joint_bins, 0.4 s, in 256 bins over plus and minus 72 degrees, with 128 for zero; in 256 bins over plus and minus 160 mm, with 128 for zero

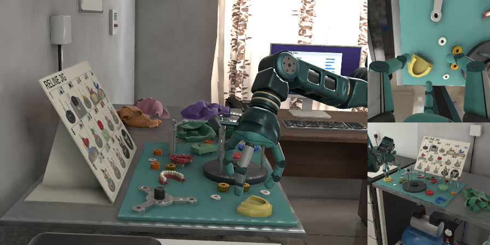R joints -4 21 87 20 -76 133, 561 46 69, 8 -14 -99, -67 -74 5, 84, tips 0 -51 153, 43 25 153, -44 25 153. Torso joints 813. Base. Camera 984 862 400, -32 -92 -23, -95 32 3

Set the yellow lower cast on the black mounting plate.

128 127 127 132 130 144 146 128 128 128 128 128 128 128 128 128 128 128 128 128
